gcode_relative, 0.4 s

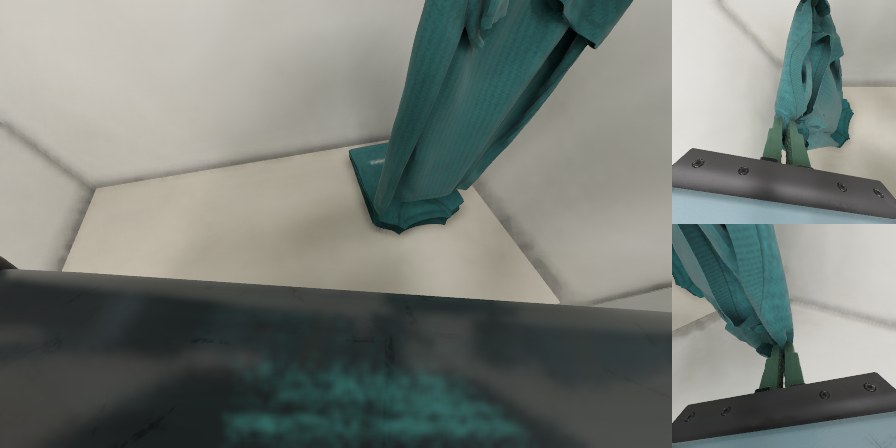R 593 -322 1427, 66 -13 -74, 74 27 61, 5. L 519 -122 1427, 68 -28 -68, -74 -27 -62, 7. Base. Camera 141 5 1374, 53 4 -85, 7 -100 0

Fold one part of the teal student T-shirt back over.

T1 G91 G1 X0.0 Y0.0 Z0.0 A0.0 B0.0 C0.0 S0.0
T2 G91 G1 X0.0 Y0.0 Z0.0 A0.0 B0.0 C0.0 S6.0
